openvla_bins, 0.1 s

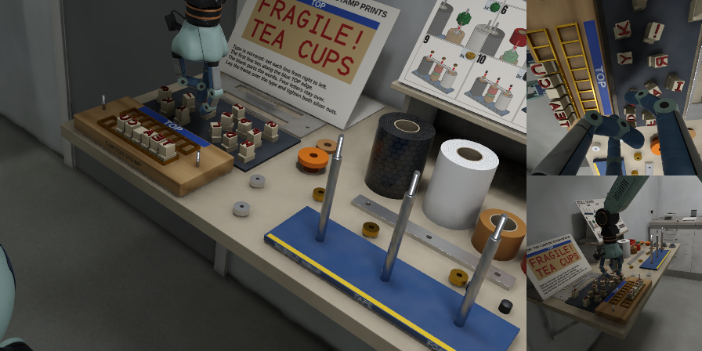R -122 -134 1074, -14 82 55, 97 1 24, 38, tips 0 28 102, 22 13 146, -23 13 147. Base. Camera 589, 11 -82 -56

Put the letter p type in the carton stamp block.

145 132 136 132 102 109 69 128 128 128 128 128 128 128 128 128 128 128 128
